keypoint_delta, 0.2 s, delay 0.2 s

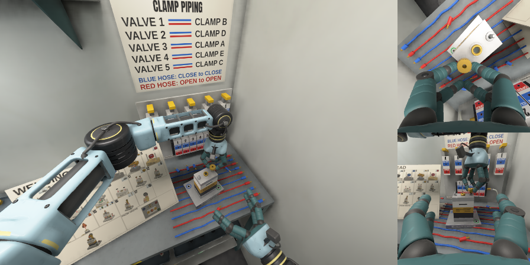R 112 460 204, -51 -7 86, 86 0 51, 112, tips 19 -66 131, 19 66 131, -19 66 131, -19 -66 131. L 62 461 374, -1 100 -4, -97 0 25, 19, tips 19 19 130, 19 -17 130, -19 -6 127, -19 6 127. Base. Camera 1471, 0 62 78, 100 0 0

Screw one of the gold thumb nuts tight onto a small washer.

R500500500499500500499500500t500500500i500500500m500500500r500500500 L500503500515499496486499504t500486495i500522490m500508496r500491495 B500500500
